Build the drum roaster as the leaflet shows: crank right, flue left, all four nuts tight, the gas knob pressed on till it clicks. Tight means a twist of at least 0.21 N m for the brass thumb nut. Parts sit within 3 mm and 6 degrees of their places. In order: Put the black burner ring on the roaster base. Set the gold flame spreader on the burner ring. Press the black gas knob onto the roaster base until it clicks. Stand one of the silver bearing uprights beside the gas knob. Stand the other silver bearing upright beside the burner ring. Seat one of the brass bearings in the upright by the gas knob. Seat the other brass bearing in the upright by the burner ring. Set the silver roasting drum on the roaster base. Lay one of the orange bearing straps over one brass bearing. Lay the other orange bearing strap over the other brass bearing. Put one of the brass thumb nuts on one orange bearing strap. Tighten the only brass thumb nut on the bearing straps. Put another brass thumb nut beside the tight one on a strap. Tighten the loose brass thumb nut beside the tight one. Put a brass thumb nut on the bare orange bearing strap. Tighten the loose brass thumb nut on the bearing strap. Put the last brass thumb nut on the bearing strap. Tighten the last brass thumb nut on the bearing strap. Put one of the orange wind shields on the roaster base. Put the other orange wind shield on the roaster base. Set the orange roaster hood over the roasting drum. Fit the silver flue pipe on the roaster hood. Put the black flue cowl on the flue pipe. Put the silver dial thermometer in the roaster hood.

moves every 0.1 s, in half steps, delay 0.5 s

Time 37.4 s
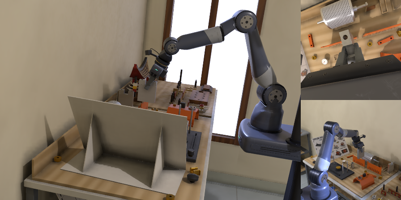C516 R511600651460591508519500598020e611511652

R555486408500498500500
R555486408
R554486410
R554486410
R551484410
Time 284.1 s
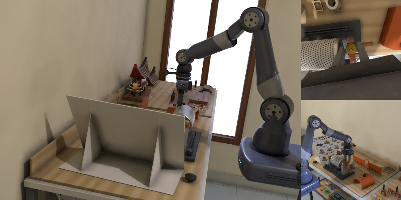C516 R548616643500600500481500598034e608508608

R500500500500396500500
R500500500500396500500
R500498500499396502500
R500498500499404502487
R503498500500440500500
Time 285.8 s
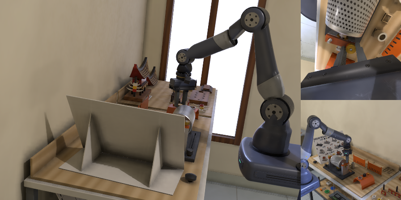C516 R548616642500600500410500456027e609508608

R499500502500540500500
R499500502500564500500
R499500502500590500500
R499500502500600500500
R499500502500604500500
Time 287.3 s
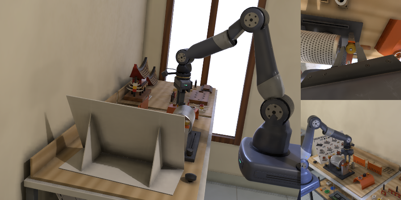C516 R548616643500600500497500600027e608508608

R500500500500602500500
R500500500500602500500
R498500499500604500500
R498500499500604500500
R498500499502604501500
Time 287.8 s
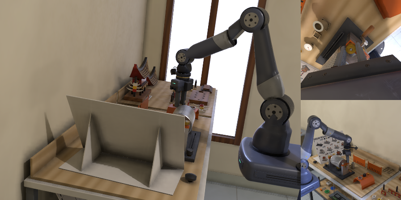C516 R548616643500600500582500558027e608508608

R498500499502604501500
R498500499499602502500
R498500499499602502500
R498500499500604500500
R497500500500604500500
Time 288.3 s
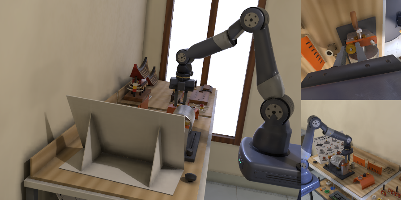C516 R548616642500600500594500465027e608508608

R497500500500604500500
R497500500502596501515
R497500500502560501507
R500500500499514502500
R500500500499460502500
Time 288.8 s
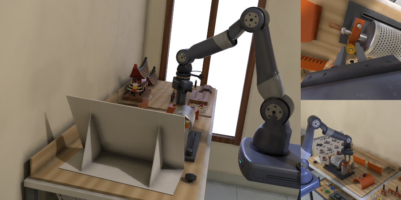C516 R548616642500600500523500403027e608508608

R503500500500418500500
R503498500500400500500
R500498500500398500500
R500500500502398501500
R501500498500396500500
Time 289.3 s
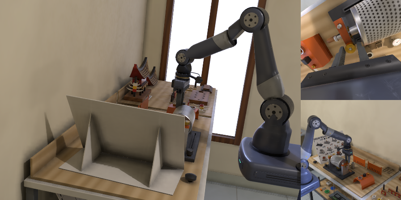C516 R547616642500600500473500404034e608508608

R503498500500396500500
R502500501500396500500
R502500501500396500500
R500498500500396500500
R501498498500398500500
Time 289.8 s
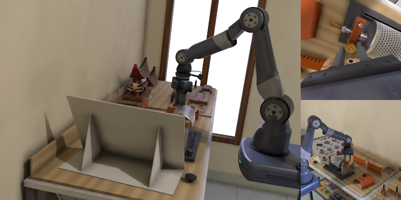C516 R548616642500600500562500421034e608508608

R501500498500396500500
R502500501500396500500
R502500501500396500500
R500498500500396500500
R501498498500398500500
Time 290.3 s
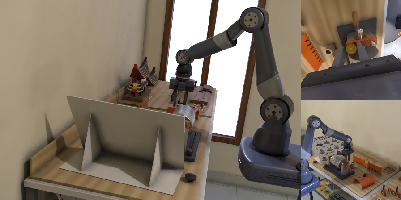C516 R548616642500600500600500508034e608508608

R502500501500396500500
R502500501500396500500
R500500500500398500500
R501500498500396500500
R501500498500396500500
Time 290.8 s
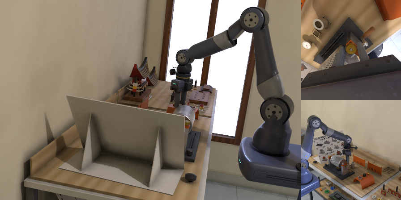C516 R548616642500600500548500588034e608508608

R502498501500396500500
R502498501500396500500
R502498501500398500500
R501500498500396500500
R501500498500396500500
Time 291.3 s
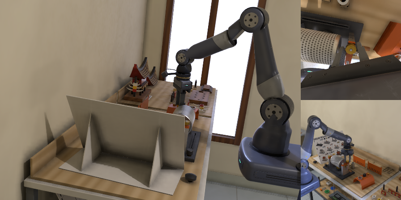C516 R548616643500600500454500589034e608508608

R501500498500396500500
R502498501499404502487
R502498501499442502500
R500498500502480501500
hold
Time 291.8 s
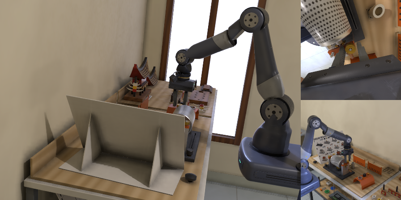C516 R548616643501600500401501511034e608508608

hold
R498500499500502500494
hold
hold
R498500499499514502500
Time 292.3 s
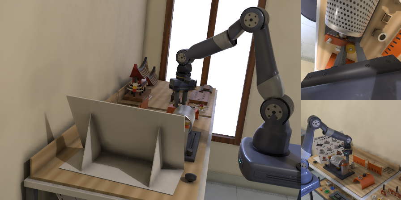C516 R548616643500600500410500456026e608508608

R498500499499530502500
R498500499500536500500
R500500497500536500500
R500500497500536500500
R498500499500540500500
R498500499500564500500
R498500499499592502500
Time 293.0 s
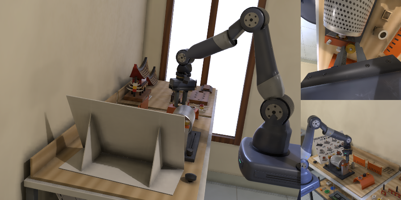C516 R548616643500600500405500469025e608508608

R498500499499604502500
R498500499500604500500
R498500499500606500500
R498500499500606500500
R498500499499606502500
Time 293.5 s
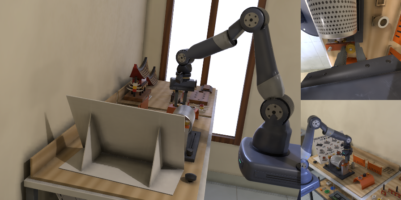C516 R548616643500600500401500516025e608508608

R498500499499606502500
R498500499500606500500
R497500500500606500500
R497500500500606500500
R497500500500606500500
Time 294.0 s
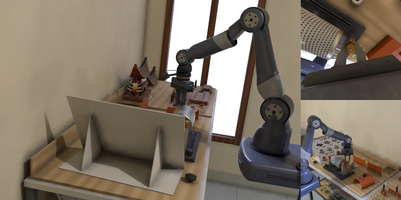C516 R549616643500600500458500591025e608508608

R497500500500604500500
R497500500502606501500
R499500502502606501500
R499500502500606503500
R500500500499606502500
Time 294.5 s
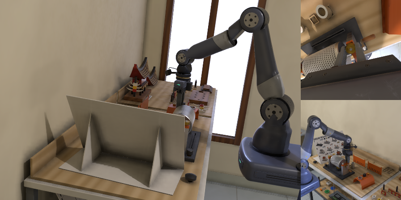C516 R549616642501600500552500585025e608508608

R500500500500606500500
R500500500500604500500
R500500500500602500500
R500500500500602500500
R500500500500604500500
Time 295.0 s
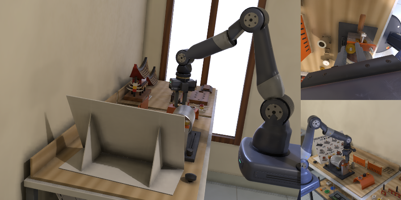C516 R548616642500600500600500504025e608508608

R500500500500606500500
R500502500500604500500
R500502500500604500500
R500500500500596500515
R500500500500560500509
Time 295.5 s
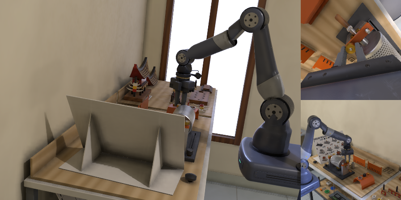C516 R548616642500600500559500419025e608508608

R500500500500514500500
R501500498500460500500
R501498498500418500500
R502498501500400500500
R502498501500396500500
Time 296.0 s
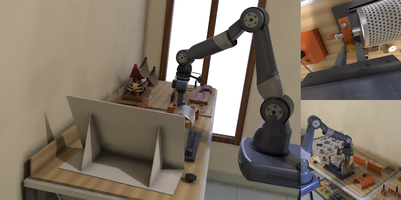C516 R548617642500600500471500404033e608508608

R503500500500396500500
R501500498500398500500
R500500500500398500500
R502500501500396500500
R502500501500396500500
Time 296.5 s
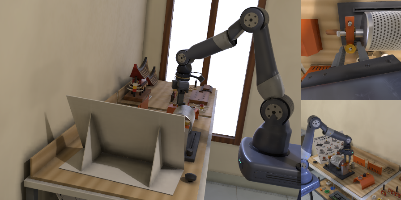C516 R548617642500600500528500404034e608508608

R502498501500396500500
R500498500499396502500
R500500500499396502500
R500500500500396500500
R501498498500398500500
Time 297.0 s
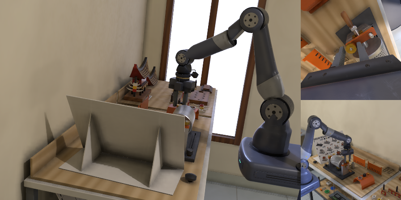C516 R548617642500600500595500470034e608508608

R501498498500398500500
R502500501502396501500
R502500501502396501500
R502500501500396500500
R503500500500396500500
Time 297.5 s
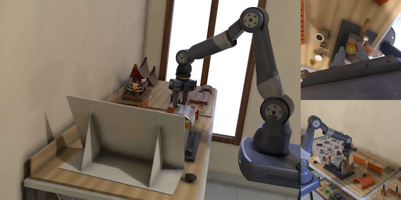C516 R548617642500600499578500563034e608508608

R503500500500396500500
R501498498500398500500
R500498500500396500500
R500498500500396500500
R502498501502404501487
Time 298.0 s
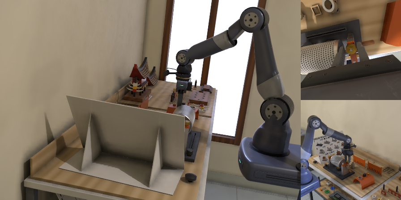C516 R548617643500600500491500600034e608508608

R500500500502442501500
R500500500500480500500
hold
hold
R500500500500502500494
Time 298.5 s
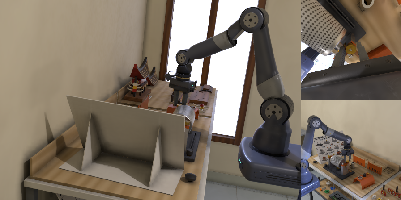C516 R548617643500600500413500548034e608508608

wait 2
R500500500500516500490
R502500501500530500500
R502498501500534500500
R502498501500534500500
R502498501500536500500
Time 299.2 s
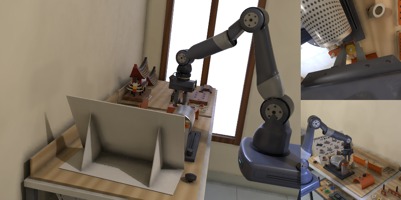C516 R548617643500600500406500533026e608508608

R502498501500540500500
R502498501500564500500
R502498501500590500500
R502498501500602500500
R502498501500604500500
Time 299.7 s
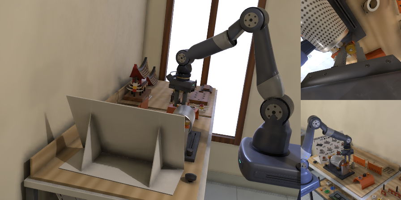C516 R548617643500600500418500557026e608508608

R502498501500606500500
R502498501500606500500
R501498498500606500500
R501498498500604500500
R501498498500606500500
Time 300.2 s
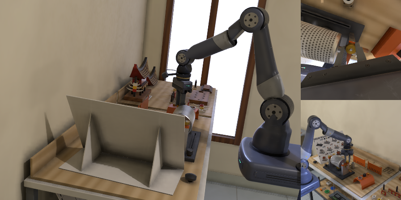C516 R548617643500600500479500598026e608508608

R501498498500602500500
R501498498500584500500
R500498500499566502500
R500498500499558502500
R500498500500556500500
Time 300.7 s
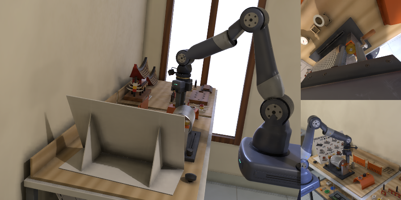C516 R548617643500600500571500571026e608508608

R500498500500556500500
R500498500500554500500
R500498500500554500500
R501498498500554500500
R500498500500540500500
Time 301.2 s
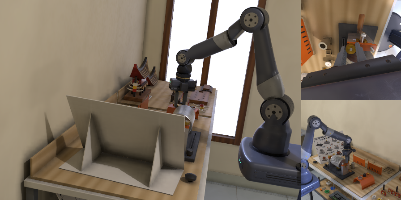C516 R548617642500600500600500508026e608508608

R500500500500500500500
hold
hold
hold
hold
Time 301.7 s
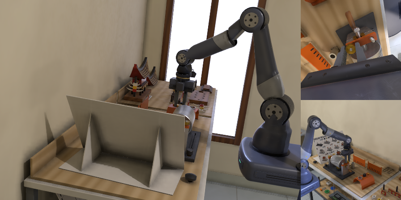C516 R548617642500600500591500460026e608508608

R502500501500502500500
R502500501500510500500
R502500501500522500500
R502500501500528500500
R500500500500526500500
R500500500500516500500
hold
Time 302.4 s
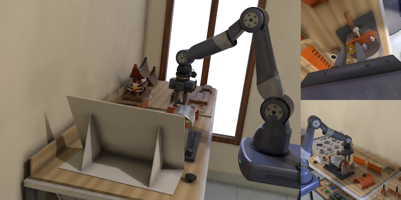C516 R548617642500600500593500462025e608508608

hold
R500500500502512501500
R500500500502520501500
R500500500499516502500
hold
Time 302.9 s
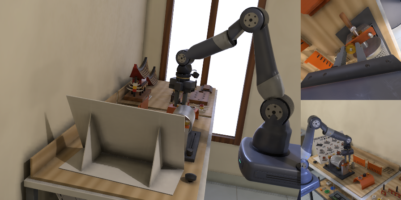C516 R548617642500600500585500447026e608508608

R500500500500502500500
hold
R500500500500502500500
R500498500500510500500
R500498500500520500500
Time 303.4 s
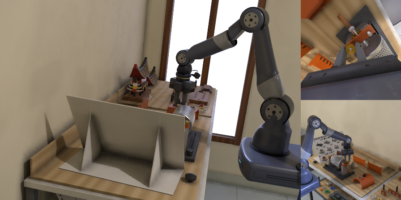C516 R548617642500600500579500439027e608508608

R500498500500526500500
R502498501502524501500
R502498501502516501500
R500498500500506500500
hold
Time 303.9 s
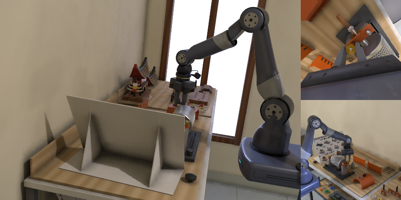C516 R548617642500600500575500434027e608508608

hold
R500500500500510500500
R500500500499520502500
R500500500499524502500
R502500501500524500500
R502500501500516500500
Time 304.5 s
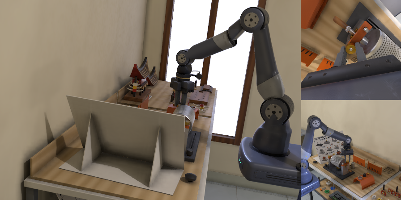C516 R548617642500600501566500425027e608508608

hold
hold
R500500500500510500500
R500500500500520500500
R500500500500524500500
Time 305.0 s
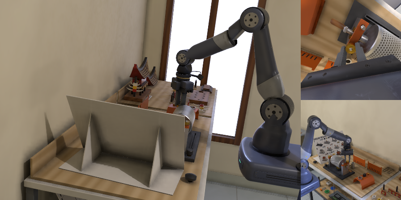C516 R548617642500600500552500415026e608508608

R500500500500524500500
R500500500500516500500
R502500501500508500500
hold
hold
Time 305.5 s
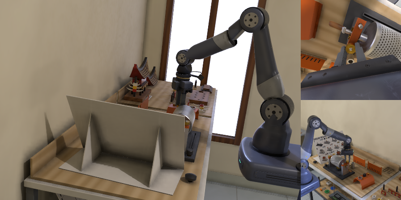C516 R548617642500600500543500410025e608508608

R502500501500502500515
R502500501500502500511
hold
hold
hold
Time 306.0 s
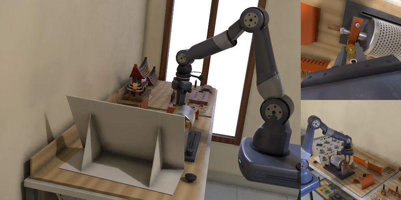C516 R548617642500600500535500406025e608508608

hold
R501472498
R500444497
R495428493502494501500
R487430487500484500510
R478450476500464500500
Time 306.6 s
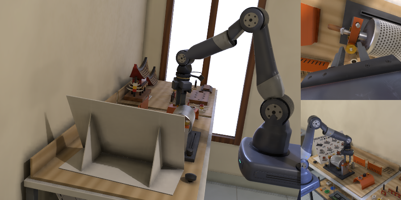C516 R548617642500600500534500406036e608508609

R470480467500446500500
R462510458501438498500
R456528450500436500500
R451536446500436500500
R451540443500436500500
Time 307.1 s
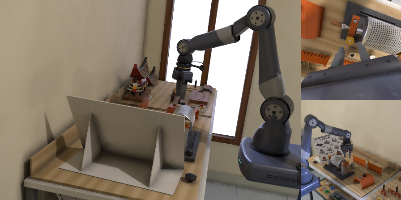C516 R546602640499600500543501410046e613506604

R449544442498436499500
R449544442499436502500
R449544442499436502500
R449542442500438500500
R448542444500438500500
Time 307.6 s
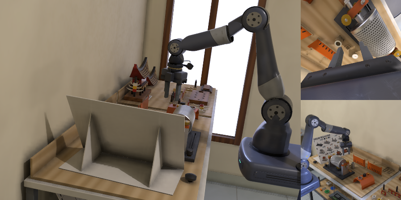C516 R534607627500600501586501449046e604509602

R449542445499436502500
R449542445499436502500
R451542443500436500500
R452542442500436500500
R451540443499436502500
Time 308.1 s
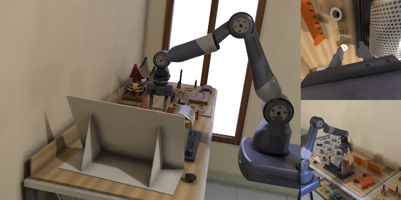C516 R520619611500600501600500507046e589517598

R451540443499438502500
R455542447499440502500
R469542462499454502500
R485538480500470500500
R496520492500486500500
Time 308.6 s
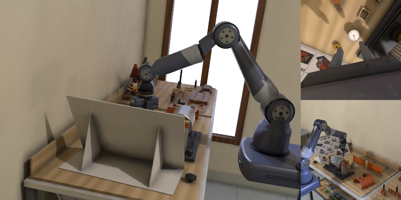C516 R506631596500600500577499564046e575528592

R501506498
R502498501
hold
hold
hold
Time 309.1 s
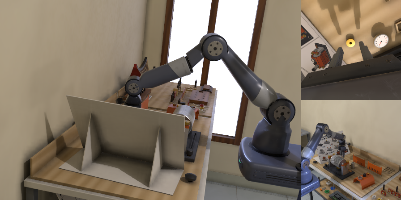C516 R497642586501600500543499590046e567537587

hold
R504496501
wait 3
R502516504
R503532505
R503536505
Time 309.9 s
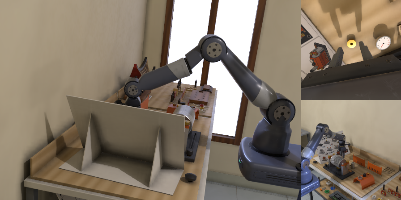C516 R497642585500600500543500590046e568537587

R503530503
R502518501
hold
hold
R502498501499498502471
hold
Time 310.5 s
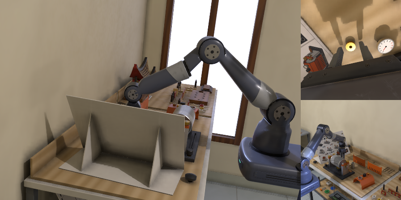C516 R497649586501600500543500590046e565540588

hold
hold
hold
hold
hold
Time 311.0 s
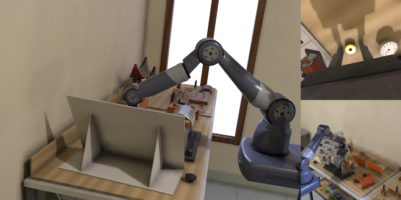C516 R497650586500600500543500590040e565541588

hold
R503472500
R504442501
R503414500
R500402500500498500500
R506400505500486500500
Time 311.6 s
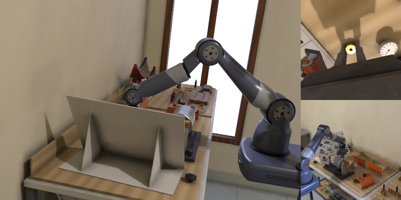C516 R497650586500600500543500590025e565541588

R517410511501470498500
R529422521501454498500
R541436532500442500500
R552450543500436500500
R562460551500436500500
